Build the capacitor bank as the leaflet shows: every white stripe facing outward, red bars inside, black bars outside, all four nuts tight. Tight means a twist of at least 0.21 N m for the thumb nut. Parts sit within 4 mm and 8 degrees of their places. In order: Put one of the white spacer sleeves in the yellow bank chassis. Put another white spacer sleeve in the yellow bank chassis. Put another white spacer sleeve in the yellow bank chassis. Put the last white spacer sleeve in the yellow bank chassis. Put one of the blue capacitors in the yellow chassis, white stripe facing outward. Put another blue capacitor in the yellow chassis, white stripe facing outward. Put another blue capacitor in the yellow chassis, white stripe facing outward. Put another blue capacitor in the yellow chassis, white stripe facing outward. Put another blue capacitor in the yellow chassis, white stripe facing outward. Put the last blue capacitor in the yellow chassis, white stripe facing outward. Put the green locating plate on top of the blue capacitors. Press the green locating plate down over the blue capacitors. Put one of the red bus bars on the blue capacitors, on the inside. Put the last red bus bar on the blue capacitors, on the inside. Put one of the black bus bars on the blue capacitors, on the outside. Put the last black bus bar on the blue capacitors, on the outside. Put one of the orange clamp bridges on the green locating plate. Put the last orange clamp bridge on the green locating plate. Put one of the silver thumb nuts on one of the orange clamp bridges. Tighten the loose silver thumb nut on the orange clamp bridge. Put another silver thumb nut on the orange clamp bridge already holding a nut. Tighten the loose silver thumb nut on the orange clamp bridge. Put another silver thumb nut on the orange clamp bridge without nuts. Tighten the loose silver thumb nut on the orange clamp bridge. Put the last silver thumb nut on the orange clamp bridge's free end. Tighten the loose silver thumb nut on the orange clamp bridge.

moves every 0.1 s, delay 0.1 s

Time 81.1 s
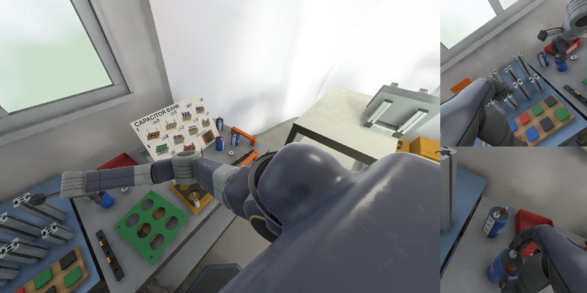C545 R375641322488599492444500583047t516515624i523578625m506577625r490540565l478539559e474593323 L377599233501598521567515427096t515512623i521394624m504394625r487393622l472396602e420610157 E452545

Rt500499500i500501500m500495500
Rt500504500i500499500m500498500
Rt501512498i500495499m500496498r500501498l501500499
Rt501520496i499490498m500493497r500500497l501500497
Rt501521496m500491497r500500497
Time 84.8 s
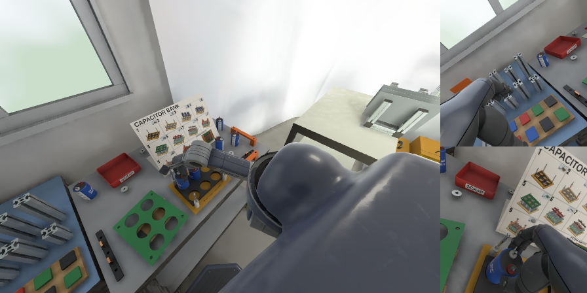C545 R457633342489599491438500579042t515517624i524575625m506574625r490543556l478542551e551615324 L377600233501598521567515427096t515512623i521394624m504394625r487393622l472396602e419610157 E452545

hold
R501499498
hold
R500499499
hold
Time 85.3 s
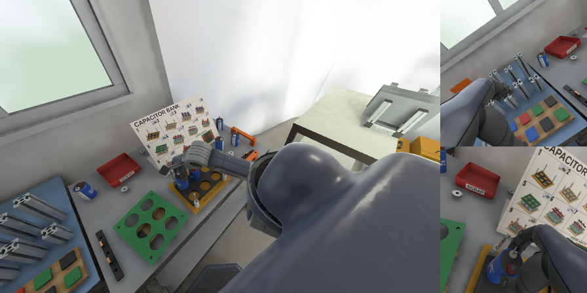C545 R456633342489599491438500579042t515517624i524575625m506574625r490543556l478542551e551615324 L377600233501598521567515427096t515512623i521394624m504394625r487393622l472396602e419610157 E452545

hold
hold
R501501500501500500500t503521496
R501503501502500499500
R500504501
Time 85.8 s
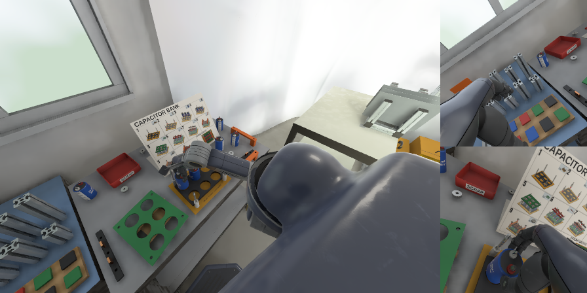C545 R456634342489599492438500579042t515517624i524575625m506574625r490543556l478542551e551615324 L377600233501598521567515427096t515512623i521394624m504394625r487393622l472396602e419610157 E452545

R500505500
R501505499
R501504499
R501504499
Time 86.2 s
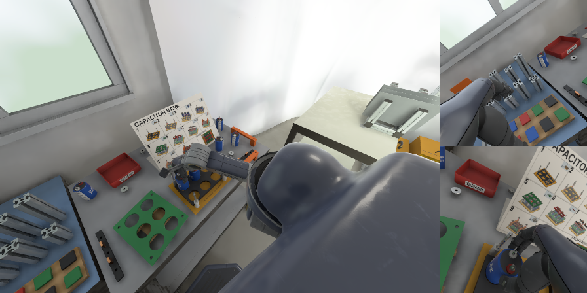C545 R456636342490599493438500579042t516517624i524575625m506574625r490543556l478542551e551616323 L377600233501598521567515427096t515512623i521394624m504394625r487393622l472396602e419610157 E452545

R502505500
R502504500
R501503500
hold
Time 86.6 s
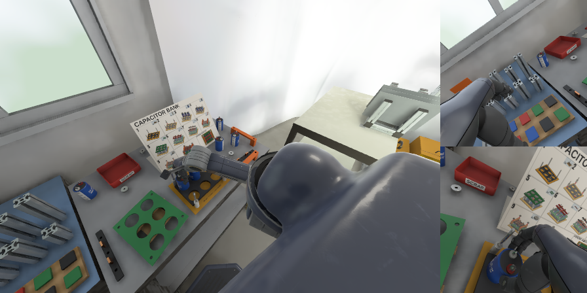C545 R456638343490599493438500579042t516517624i524575625m506574625r490543556l478542551e552617321 L377600233501598521567515427096t515512623i521394624m504394625r487393622l472396602e419610157 E452545

R501500499
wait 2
Rt500511499i499495500m500495499
R501500499t500499500i500499500m500499500
Rt500498500i500501500m500501500
Rt500497500i500503500m500503500
Rt500497500i500504500m500504500
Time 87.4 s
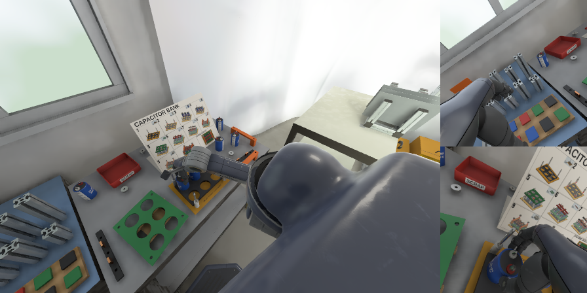C545 R456639343490599493438500579047t516515625i525577625m506576625r490543556l478542551e552617321 L377600233501598521567515427096t515512623i521394624m504394625r487393622l472396602e419610157 E452545

Rt500495500i500506500m500507500r500499502l500499501
Ri499504500r500497504l501497503
Rt499498500r500499505l500498504
Rr500499503l501499506
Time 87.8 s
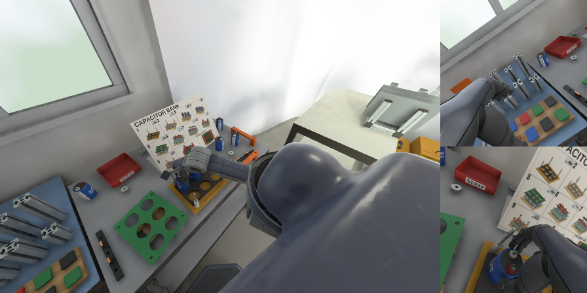C545 R456639343490599493438500579057t516511625i524582625m506582625r490541558l478540553e552617321 L377600233501598521567515427096t515512623i521394624m504394625r487393622l472396602e419610157 E452545

Rr500501504l501500505
hold
Rr500501503l500500502
R501493499r500500502
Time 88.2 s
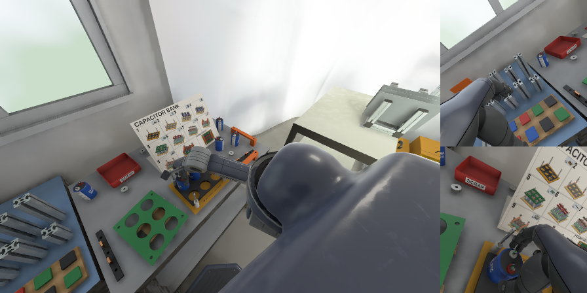C545 R456639343490599493438500579057t515510625i524583625m506583625r490542563l479540558e552617321 L377600233501598521567515427096t515512623i521394624m504394625r487393622l472396602e419610157 E452545

R501481499
R500469499r500499501e492487520
R500459499r500499501e488481527
R500454500e484478530
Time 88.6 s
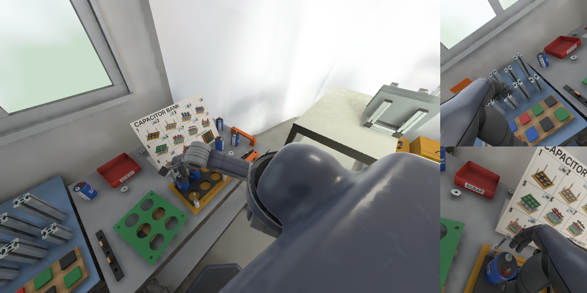C545 R456627342490599493438499579057t515511625i524583625m506583625r490541565l478540559e548612329 L377600233501598521567515427096t515512623i521394624m504394625r487393622l472396602e419610157 E452545

R500453500r500499501e483475529
R500457500e484476525
R501466500e487479519
R501479499
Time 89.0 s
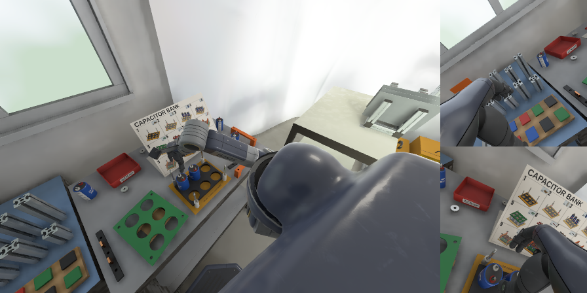C545 R456609342490599493438499579057t515511625i524583625m506583625r490540566l478540559e542602339 L377600233501598521567515427096t515512623i521394624m504394625r487393622l472396602e420610157 E452545

R501490499
hold
hold
hold
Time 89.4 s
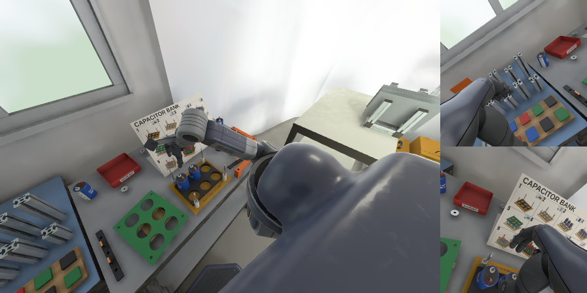C545 R456606342490599493438500579057t515511625i524583625m506583625r490540566l478540559e541600341 L377600233501598521567515427096t515512623i521394624m504394625r487393622l472396602e419610157 E452545

hold
R501500500
R501501501
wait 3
B500498496
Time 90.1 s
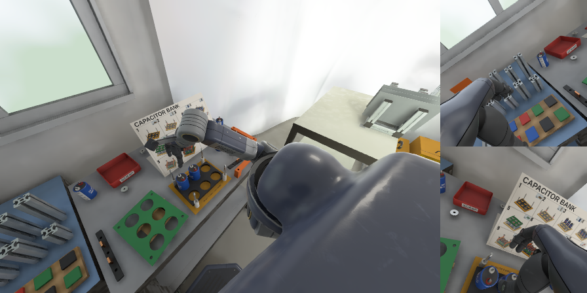C545 R456607343490599493438500579057t515511625i524583625m506583625r490540566l478540559e541600341 L377600233501598521567515427096t515512623i521394624m504394625r487393622l472396602e419610157 E452545

B499492484
B498483468
B496474453
B495468442
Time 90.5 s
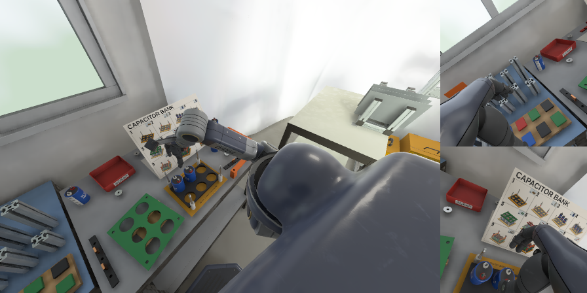C545 R457606343491599493438500579057t515511625i524583625m506583625r490540566l478540559e546601342 L378600234501598521567515427096t515512623i521394624m504394625r487393622l472396602e421610161 E452545

B494464435
B494463432
B494465434
B494469440
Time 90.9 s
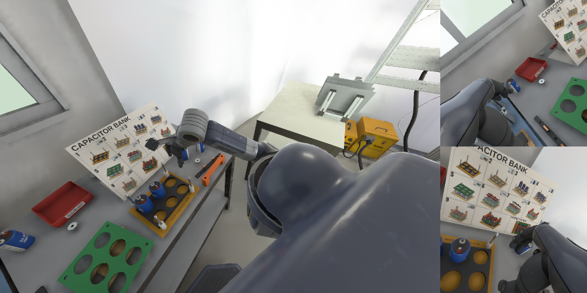C545 R456607342490599492438500579057t515511625i524583625m506583625r490540566l478540559e541600340 L377599233501598521567515427096t515512623i521394624m504394625r487393622l472396602e419610156 E452545

R499499497 B496474451
B497481465
B499490482
B502496491
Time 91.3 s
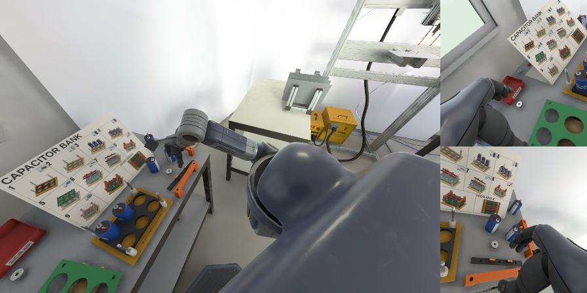C545 R456607342490599492438500579057t515511625i524583625m506583625r490540566l478540559e540600340 L377599233501598520567515427096t515512623i521394624m504394625r487393622l472396602e418610156 E452545

B508495484
B515489467
B521483452
B525478441
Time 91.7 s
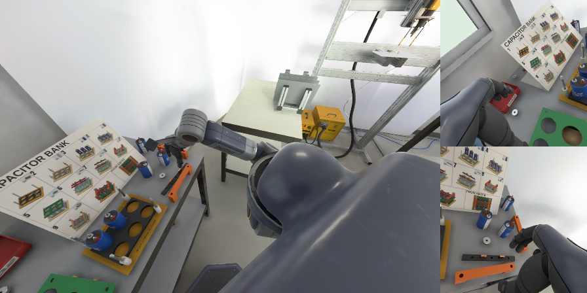C545 R456606344490599493438499579057t515511625i524583625m506583625r490540566l478540559e543601344 L377600234501598522567515427096t515512623i521394624m504394625r487393622l472396602e418610163 E452545

B528475435
B529475433
B528477435
B524479442
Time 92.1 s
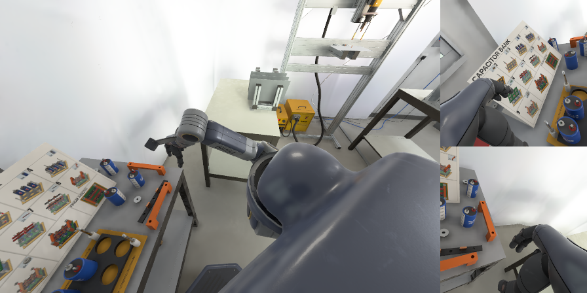C545 R456607342490599492438500579057t515511625i524583625m506583625r490540566l478540559e541600340 L377600233501598521567515427096t515512623i521394624m504394625r487393622l472396602e420610156 E452545

B520483454
B513489469
B506495485
hold
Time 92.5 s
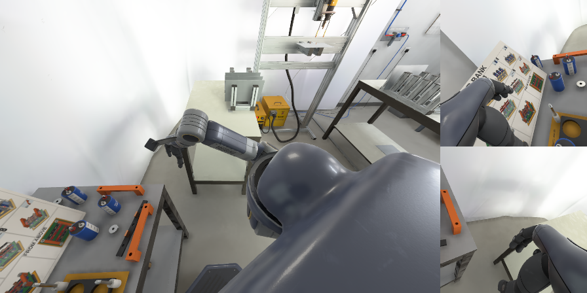C545 R456607342490599492438500579057t515511625i524583625m506583625r490540566l478540559e541600339 L377599232501598520567515427096t515512623i521394624m504394625r487393622l472396602e420610155 E452545

hold
hold
hold
hold
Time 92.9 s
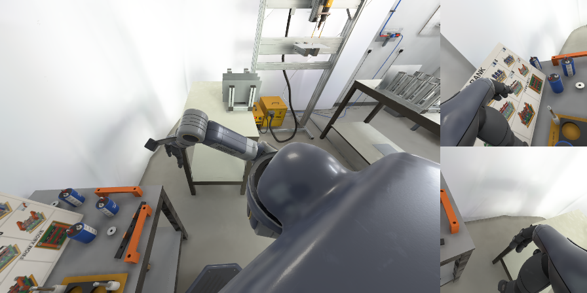C545 R456606343490599493438499579057t515511625i524583625m506583625r490540566l478540559e541601341 L377600233501598521567515427096t515512623i521394624m504394625r487393622l472396602e419610157 E452545

hold
hold
hold
hold
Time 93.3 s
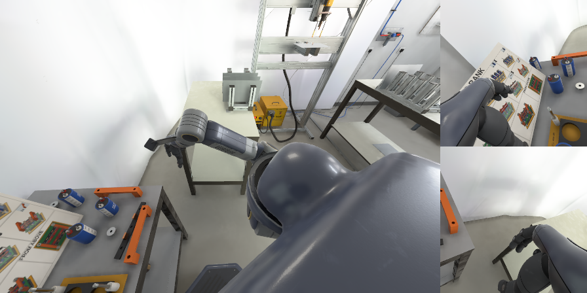C545 R456607343490599493438500579057t515511625i524583625m506583625r490540566l478540559e541600340 L377600233501598521567515427096t515512623i521394624m504394625r487393622l472396602e419610156 E452545

hold
E510502
E531505
E561510
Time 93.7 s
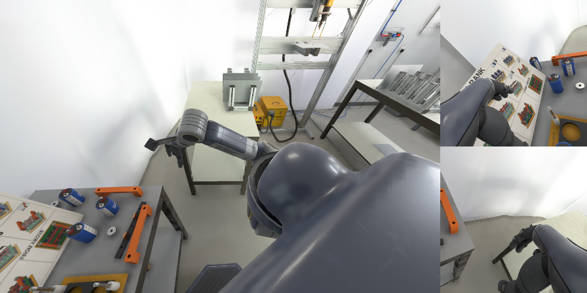C545 R458607344490599493440500580057t515511625i524583625m506583625r490540566l478540559e543600340 L377600236501598521565515426096t515512623i521394624m504394625r487393622l472396602e418610158 E453545

E591515
E618520
E640523
E654525
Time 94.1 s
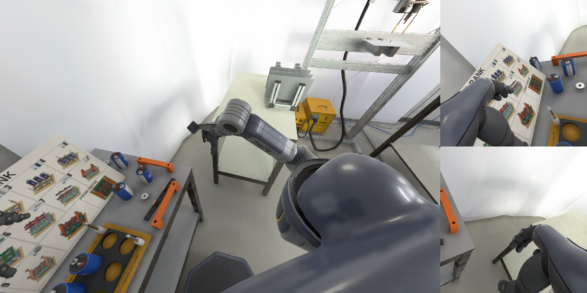C549 R505605352488599497475500597057t515511625i524583625m506583625r490540566l478540559e582599315 L388598284509598519531515406096t515512623i521394624m504394625r487393622l472396602e396609197 E476549

E661526
E658526
E647524
E629521
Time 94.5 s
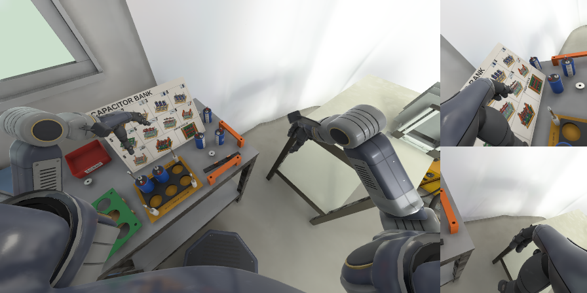C556 R580603322489599506543500590057t515511625i524583625m506583625r490540566l478540559e615597246 L446596344519598509465515408096t515512623i521394624m504394625r487393622l472396602e397607272 E516555

E604517
E573512
hold
hold
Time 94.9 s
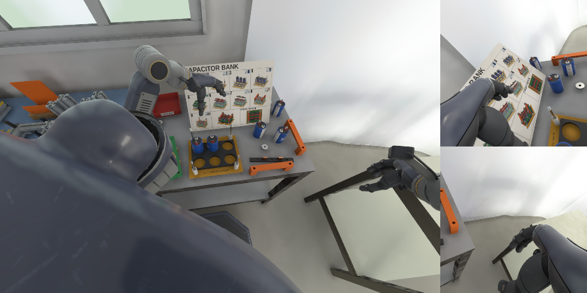C560 R609602281492599510577500564057t515511625i524583625m506583625r490540566l478540559e610596196 L498595357521598500429515431096t515512623i521394624m504394625r487393622l472396602e423606313 E541559

hold
hold
hold
hold
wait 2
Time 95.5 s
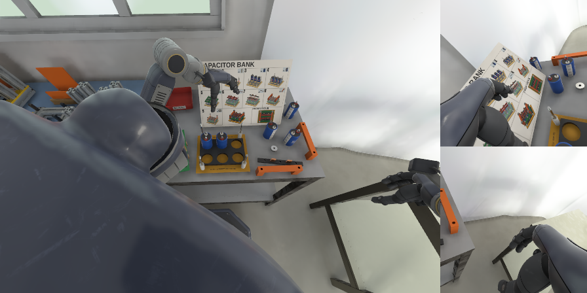C560 R611602277493599510579500561057t515511625i524583625m506583625r490540566l478540559e608596193 L502595357521598499426515434096t515512623i521394624m504394625r487393622l472396602e425606316 E543560

Lr500504501
Li501500500m501500500r500524499l501512505
Li502500500m502500500r501558481l505543504
Lr502560455l507563481
Li502500500r502539451l505550456
Ll503523458
